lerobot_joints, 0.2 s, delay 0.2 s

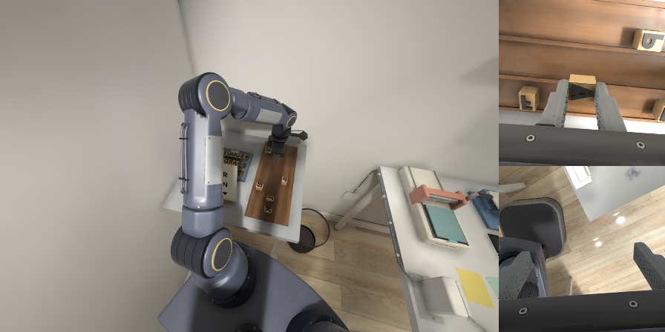R joints 33 -6 16 69 -19 110 -25, 296 -420 1234, 0 0 -100, 0 -100 0, 110. L joints 13 39 14 87 -34 58 -50, 524 256 872, 0 0 -100, -92 -39 0, 27. Torso joints 476. Base. Head 36 52. Camera 33 44 1483, 50 36 -79, 59 -81 0
{"right_j1.pos": 33.0, "right_j2.pos": -6.4, "right_j3.pos": 15.9, "right_j4.pos": 68.7, "right_j5.pos": -18.6, "right_j6.pos": 110.4, "right_j7.pos": -24.7, "right_grip.pos": 100, "left_j1.pos": 12.6, "left_j2.pos": 39.0, "left_j3.pos": 13.7, "left_j4.pos": 87.5, "left_j5.pos": -34.3, "left_j6.pos": 58.5, "left_j7.pos": -49.8, "left_grip.pos": 25, "t1.pos": 476.3, "forward.pos": 0.0, "left.pos": 0.0, "turn_left.pos": 0.0, "pan.pos": 36.1, "tilt.pos": 51.9}

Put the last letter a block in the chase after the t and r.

{"right_j1.pos": 33.0, "right_j2.pos": -6.3, "right_j3.pos": 15.9, "right_j4.pos": 68.7, "right_j5.pos": -18.6, "right_j6.pos": 110.4, "right_j7.pos": -24.7, "right_grip.pos": 100, "left_j1.pos": 11.7, "left_j2.pos": 36.1, "left_j3.pos": 9.9, "left_j4.pos": 90.4, "left_j5.pos": -31.5, "left_j6.pos": 56.7, "left_j7.pos": -35.4, "left_grip.pos": 20, "t1.pos": 476.3, "forward.pos": 0.1, "left.pos": 0.0, "turn_left.pos": 0.0, "pan.pos": 36.0, "tilt.pos": 51.9}
